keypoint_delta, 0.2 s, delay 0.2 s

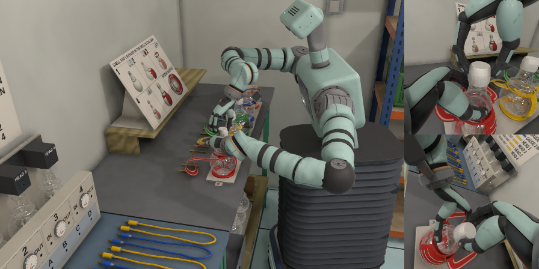R 41 619 1200, 1 100 0, -89 1 -46, 28, tips 11 18 104, 20 59 105, 6 59 104. L 40 677 1196, 22 64 74, 93 9 -36, 43, tips 14 -11 104, 20 -62 105, 6 -71 104. Base. Camera 1596, -2 47 88, 100 5 0

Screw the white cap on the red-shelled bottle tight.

R500503499489500475508499526t505521494i498488497m500491498 L500500499485500506513502495t500480496i499510498m500508499 B500500500
